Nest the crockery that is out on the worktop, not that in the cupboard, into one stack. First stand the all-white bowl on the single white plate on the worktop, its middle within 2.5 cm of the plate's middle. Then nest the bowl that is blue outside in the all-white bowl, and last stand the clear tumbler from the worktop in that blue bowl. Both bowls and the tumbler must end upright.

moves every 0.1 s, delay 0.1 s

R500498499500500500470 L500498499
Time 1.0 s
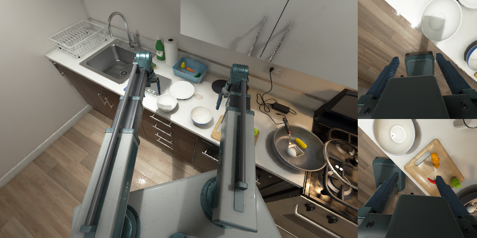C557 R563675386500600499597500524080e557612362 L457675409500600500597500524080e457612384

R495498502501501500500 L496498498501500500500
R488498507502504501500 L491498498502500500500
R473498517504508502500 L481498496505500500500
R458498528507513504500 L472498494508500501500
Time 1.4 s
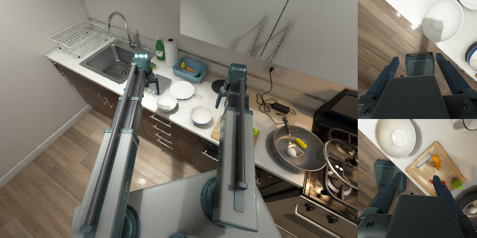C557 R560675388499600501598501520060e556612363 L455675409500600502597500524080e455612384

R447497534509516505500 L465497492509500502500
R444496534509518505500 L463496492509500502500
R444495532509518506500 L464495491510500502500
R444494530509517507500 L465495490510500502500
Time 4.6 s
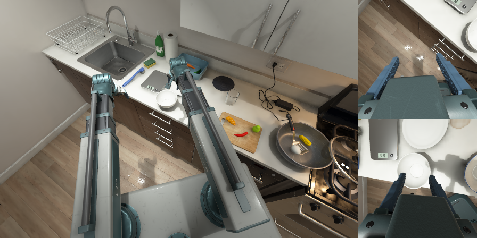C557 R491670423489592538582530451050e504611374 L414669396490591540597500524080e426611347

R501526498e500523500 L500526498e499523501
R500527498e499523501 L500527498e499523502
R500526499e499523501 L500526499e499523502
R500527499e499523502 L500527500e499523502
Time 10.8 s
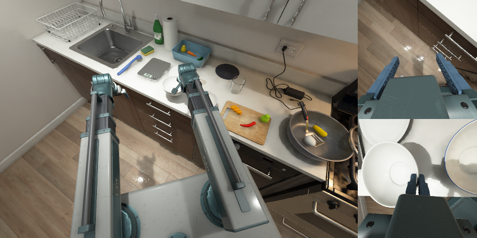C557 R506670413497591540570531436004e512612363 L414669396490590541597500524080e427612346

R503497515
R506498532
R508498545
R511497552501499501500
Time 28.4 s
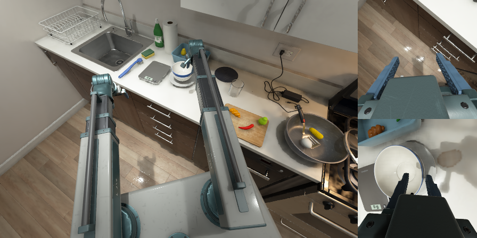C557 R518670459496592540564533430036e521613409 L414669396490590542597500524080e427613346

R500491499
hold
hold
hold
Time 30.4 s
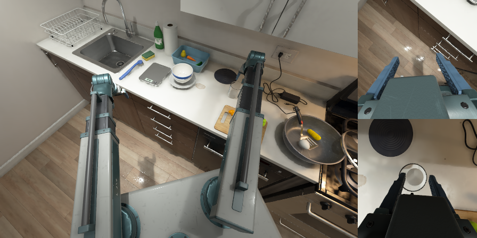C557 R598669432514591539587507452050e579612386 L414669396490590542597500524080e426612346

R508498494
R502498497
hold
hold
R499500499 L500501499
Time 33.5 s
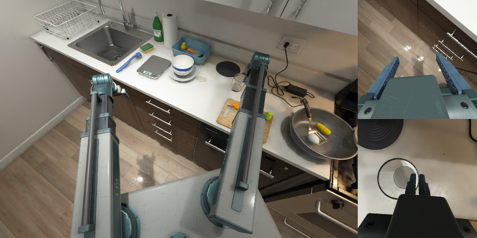C557 R601669430515591538588506453006e582612384 L414669396490590541597500524080e426612346

R500485499e500487500 L500485499e500487501
R500476498e500481498 L500478499e500481499
R500470498e499477496 L500472499e500477498
R499467499e498476495 L499469499e500476496
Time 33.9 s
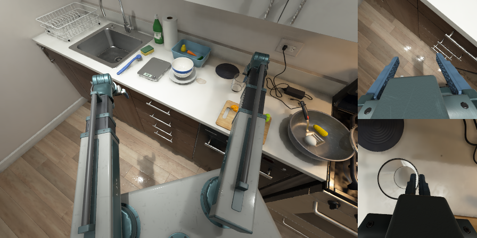C557 R601669430515591538588505453006e582613384 L414669396490590542597500524080e426613346

R499468499e498477496 L499470498e500477497
R499469499e499477498 L499471498e500477499
R500470499e500477499 L500472499e500477500
R500469498e499477499 L500471499e500477500
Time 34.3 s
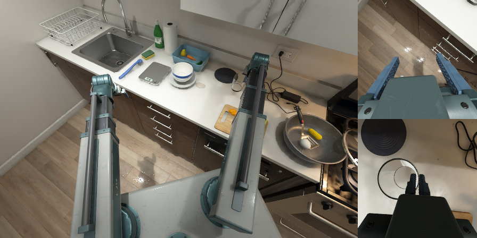C557 R601669430516590540588505453006e582613383 L414668396489590543597500524080e426613345

R499470498e499477499 L500471499e500477500
R499472498e500477500 L500473499e499477501
R499477499e501478504 L499479499e499478505
R500486499499500501500e501487503 L499488499e499487504
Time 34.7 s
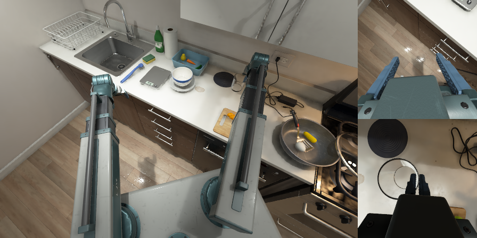C557 R601669430516591539588505453006e582613383 L414669396489590542597500524080e427613345

Re501496501 Le499496501
L500500498
hold
hold
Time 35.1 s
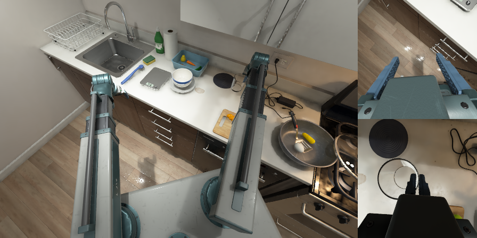C557 R601669430515591539588505453006e582612383 L414669396490590541597500524080e426612346

R494497503500499500500
R486497509500498500500
R474497519500496501500
R464497526500493501500
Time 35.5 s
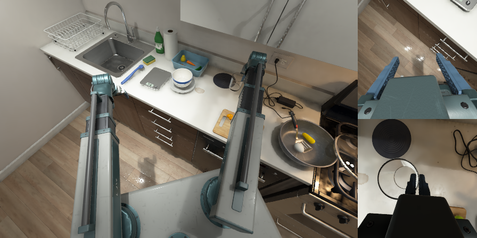C557 R598669433515591539589505454006e580612385 L414669396490590541597500524080e426612346

R457497530500492500500
R454497529500492500500
R453497527500492501500
R453497526500492501500
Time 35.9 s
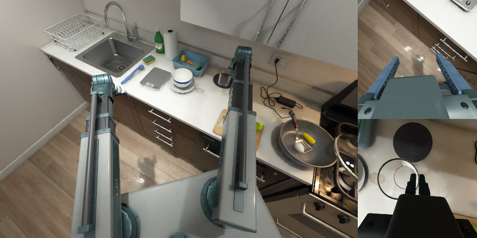C557 R580669446511591540593505464006e569612395 L414669396490590541597500524080e426612346

R452497525500492501500
R450497524500492500500
R449497522500492500500
R448497521500492501500
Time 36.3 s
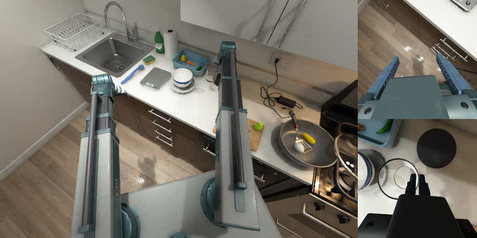C557 R560669457506591541597505475006e555612405 L414669396490590541597500524080e426612346

R447497519500492501500
R446497518500492501500
R445496516500492500500
R445496515500492500500
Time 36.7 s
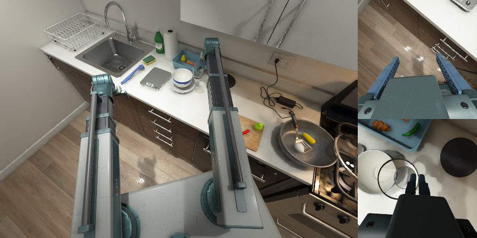C557 R538670465501591541599505487006e539612414 L414669396490590541597500524080e427612346

R448497512500493501500
R455497509500494501500 L500498499
R468497505500495501500
R481497502
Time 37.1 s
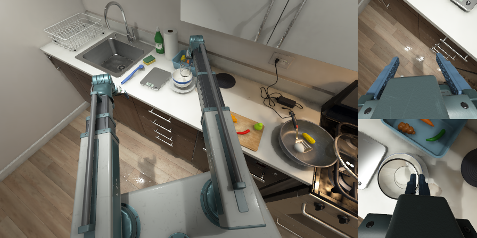C557 R518669471497591541600505496006e523612419 L414669396490590542597500524080e427612346

R491497500
R498497499500499500500
hold
R501497499
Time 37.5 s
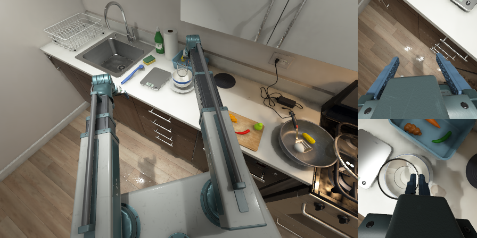C557 R515669471496591541600505498006e519612420 L414669396490590542597500524080e427612346

hold
R500502499e499504501 L500503499e499504502
R500510499e499512501 L500511499e499512502
R500518499e499519502 L500520499e499519502
R500524499e499523503 L500526499e499523504
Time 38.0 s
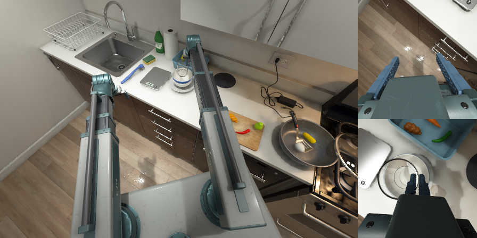C557 R515669471496591541600505498006e519612421 L414669396490590541597500524080e427612346

R500527498e499523505 L500528499e499523505
R500526498e499523504 L500527499e499523504
R500524499e500523502 L500525498e499523502
R500519499e500523498 L500521498e500523498
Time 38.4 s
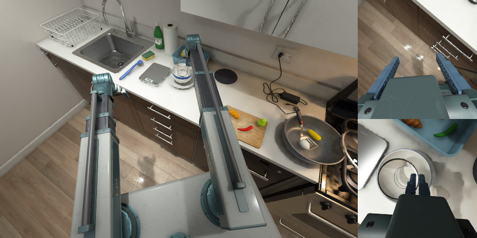C557 R515670471496592540600505498006e519612421 L414669396490591540597500524080e426612347

R500511498e500515498 L500512499e500515498
R500502498
hold
hold
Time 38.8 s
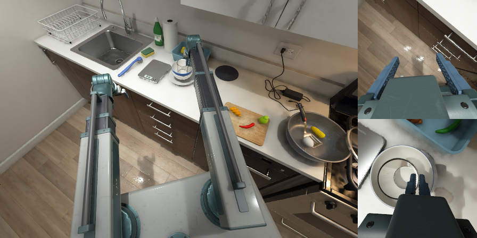C557 R515669471496591542600506498006e519612421 L414669396490590541597500524080e426612346

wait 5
R500498499500500500526
hold
hold
hold
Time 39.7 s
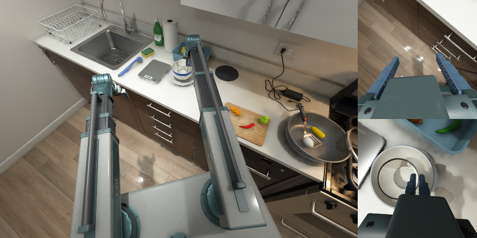C557 R515669471496591541600505498006e519612421 L414669396490590541597500524080e426612346

R500498500
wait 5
R501498499
hold
hold
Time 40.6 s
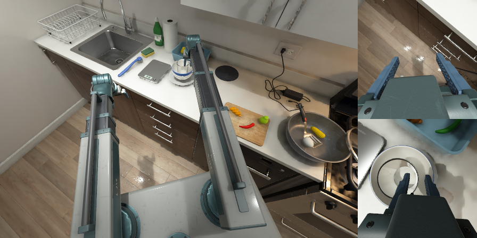C557 R515669471496591541600505498032e519612421 L414669396490590541597500524080e426612346

hold
R500496499 L500496499
R500489499e500491500 L500490499e500491501
R500481499e500483500 L500481499e500483500
R500473498e500478498 L500474498e500478499
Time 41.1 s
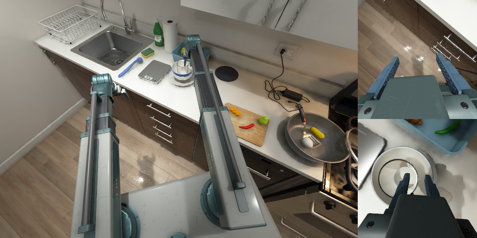C557 R515670471496591541600505498032e519613421 L414669396490590541597500524080e427613346

R500469498e500477497 L500470498e500477497
R500469499e500477497 L500470499e500477498
R500472499e500477500 L500472499e500477501
R500478499e500478504 L500478499e499478505
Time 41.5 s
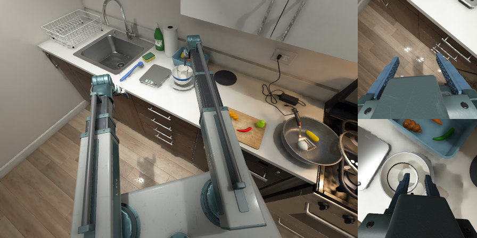C557 R515669471496590543600506498032e519613420 L414669396489590543597500524080e427613345

R500487499e500487504 Le499487504
Re500496502
hold
hold
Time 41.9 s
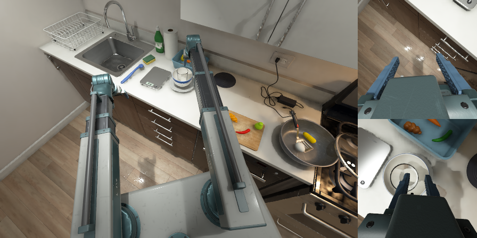C557 R515670471496591541600505498032e519612421 L414669396490590541597500524080e426612346

L501498499
R501497499500500500540
R505497494500500500540
R511497487500501500540
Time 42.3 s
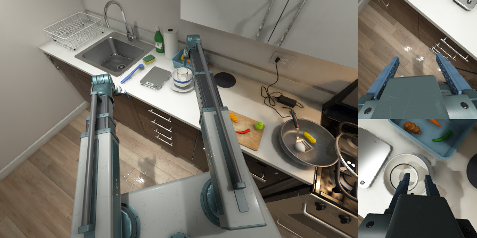C557 R515669471496591541600505498032e519612421 L414669396490590542597500524080e427612346

R522497474500503500540
R532497462500505500540
R536497454500505500528
R535497454500505500500
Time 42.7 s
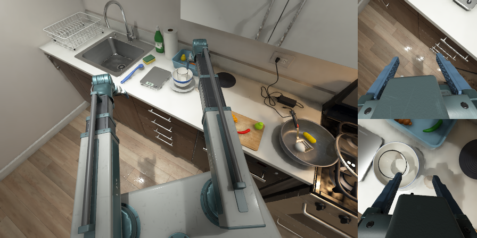C557 R525669459498591542600506493073e526612411 L414669396490590542597500524080e427612346

R531498458499504500500
R526498463499504500500
R518498472
R511498482500502499500
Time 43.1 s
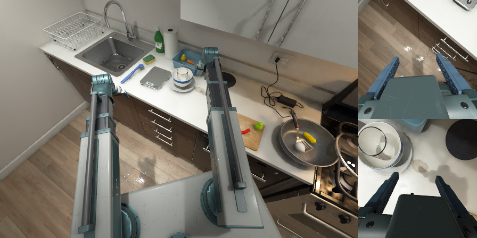C557 R537669443500591542599506488080e535612394 L414669396490590542597500524080e427612346

R505498491
hold
L500498499
hold
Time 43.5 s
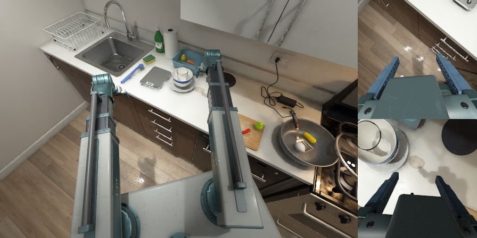C557 R539669440501591542599505487080e537612389 L414669396490590542597500524080e427612346

R500498499
hold
hold
hold
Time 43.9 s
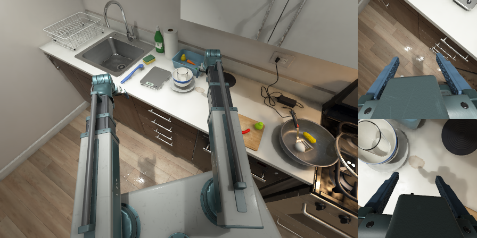C557 R539669440501591542599505487080e537612389 L414669396490590542597500524080e427612346

hold
hold
hold
hold
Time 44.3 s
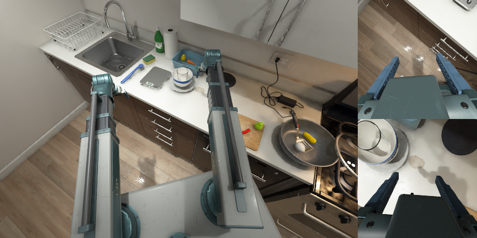C557 R539669440501591542599505487080e537612389 L414669396490590542597500524080e427612346

done
